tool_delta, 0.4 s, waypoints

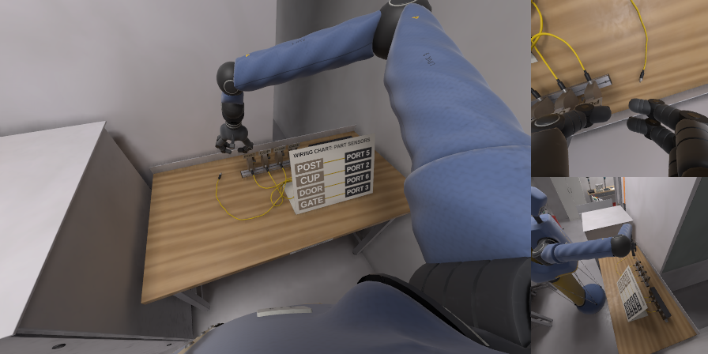R -143 566 667, -12 96 27, -99 -14 4, 23, tips 0 -24 158, 15 22 160, -15 22 160. Base. Head -15 48. Camera 769, 0 75 66, 100 0 0

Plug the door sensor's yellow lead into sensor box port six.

R515588623517527515499t500501500i500500500m500500500 B500500500
